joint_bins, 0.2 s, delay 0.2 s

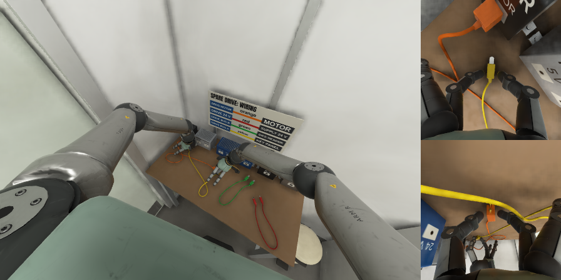R joints 65 -5 -112 46 -35 10 -32, 554 146 25, 2 47 -88, -100 4 0, 24, tips 0 -22 145, 23 103 129, 0 20 147, -23 103 129. L joints 75 32 -125 61 -40 -12 -107, 639 379 22, 27 21 -94, 61 -80 0, 23, tips 0 21 145, 23 -103 129, 0 -20 147, -23 -103 129. Torso joints 910. Base. Camera 130 30 813, 61 23 -76, 35 -94 0

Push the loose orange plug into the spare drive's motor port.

128 128 128 128 128 128 128 22 128 131 128 128 128 128 128 126 128 128 128 128 128 128 128 128 128 128 128 0 128 126 128 128 128 128 128 130 128 128 128 128 128 128 128 128
